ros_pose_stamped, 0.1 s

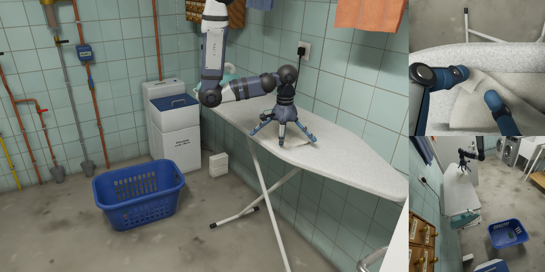R 180 -143 911, 2 -2 -100, 83 55 1, 29, tips 0 -22 146, 114 0 130, 0 23 147, -114 0 129. Base. Camera -662 -754 1466, 54 70 -47, 79 -62 -2
pose: {position: {x: 0.1800, y: -0.1428, z: 0.9107}, orientation: {x: 0.472, y: 0.881, z: -0.004, w: 0.014}}
gripper: {position: 0.0293}
thumb: {thumb_x: 0.0000, thumb_y: -0.0224, thumb_z: 0.1464}
index: {index_x: 0.1137, index_y: -0.0002, index_z: 0.1298}
middle: {middle_x: 0.0004, middle_y: 0.0229, middle_z: 0.1465}
ring: {ring_x: -0.1144, ring_y: -0.0004, ring_z: 0.1294}
base: {forward: 0.0000, left: 0.0000, turn_left: 0.000}

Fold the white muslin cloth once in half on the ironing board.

pose: {position: {x: 0.1839, y: -0.1306, z: 0.9328}, orientation: {x: 0.472, y: 0.881, z: -0.004, w: 0.041}}
gripper: {position: 0.0296}
thumb: {thumb_x: 0.0000, thumb_y: -0.0233, thumb_z: 0.1467}
index: {index_x: 0.1152, index_y: -0.0002, index_z: 0.1287}
middle: {middle_x: 0.0004, middle_y: 0.0238, middle_z: 0.1465}
base: {forward: -0.0001, left: 0.0002, turn_left: 0.000}
